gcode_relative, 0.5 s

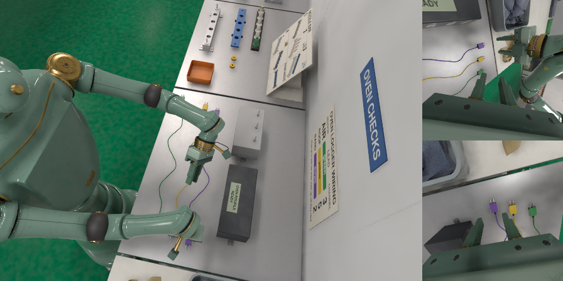R 541 -121 129, 0 0 -100, -100 -1 0, 42. L 519 50 235, -16 -71 -69, -37 -60 70, 28. Base. Camera 625 -310 1143, -7 50 -86, 98 20 4

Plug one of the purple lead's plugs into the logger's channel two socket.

T1 G91 G1 X-0.2 Y-0.1 Z-40.9
T2 G91 G1 X0.0 Y0.4 Z-40.5
